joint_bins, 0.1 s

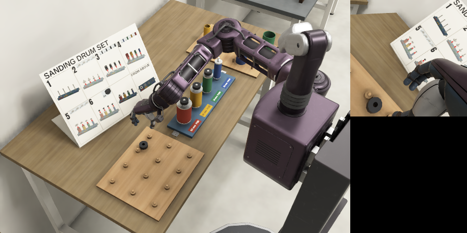R joints 94 12 -109 104 51 -65 86, 489 91 118, -1 0 -100, 94 33 -1, 43, tips 12 11 104, 20 67 105, 6 67 105, -8 33 56, -18 32 50. Torso joints 725. Base. Camera -155 659 1107, 44 -50 -74, -75 -66 0

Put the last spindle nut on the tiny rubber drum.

120 125 126 122 120 130 130 136 128 128 128 128 128 128 128 128 128 128 128 128 128 128 128 128 128 128 128
